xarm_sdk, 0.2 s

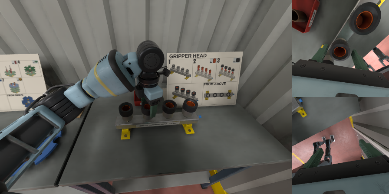R 331 -397 310, 0 0 -100, 0 -100 0, 110. L 493 36 139, 0 1 -100, -84 -54 0, 72. Base. Head 7 41. Camera 203 10 454, 74 9 -66, 12 -99 0
right.set_servo_cartesian([330.7, -397.0, 310.2, -180.0, 0.0, 0.0])
right.set_gripper_position(850)
left.set_servo_cartesian([493.4, 36.3, 138.9, -180.0, 0.4, -57.5])
left.set_gripper_position(554)
base.move(0.0, 0.0, 0.0)
head.move(6.9, 41.4)

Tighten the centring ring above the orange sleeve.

left.set_servo_cartesian([493.4, 36.3, 138.9, -180.0, 0.4, -57.6])
left.set_gripper_position(264)
base.move(-0.1, -0.1, 0.0)
head.move(6.8, 41.5)
